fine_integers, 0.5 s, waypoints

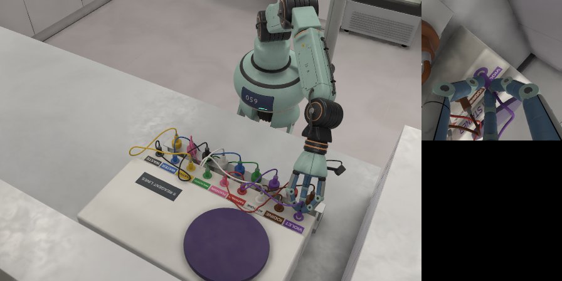R 669 384 153, 64 13 -76, 75 15 65, 9, tips 0 -20 147, 9 2 144, -9 2 144. Base. Camera 1347 487 1027, -62 -35 -70, -49 87 1
66862,38429,15296,16436,20104,7367,947,0,-2025,14669,877,231,14441,-865,203,14376,0,0,0

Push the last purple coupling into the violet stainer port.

66862,38429,14296,16453,20108,7344,0,0,-2079,14669,-309,16,13851,260,-66,13785,2,1,-1
